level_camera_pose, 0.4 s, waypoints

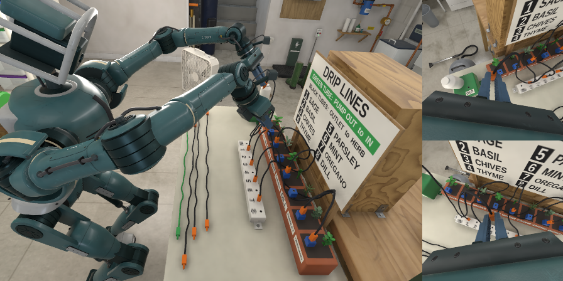R 191 398 576, 60 78 18, 49 -18 -85, 11. L 229 391 856, 60 78 -20, -49 16 -85, 11. Base. Camera 1435, 4 64 77, 100 -6 0
R548599394560578518549482415011 L557598464560578480451516415011 B500500500

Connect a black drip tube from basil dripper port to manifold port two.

R544618406573564522534494406000 L564607457574563476465505407000
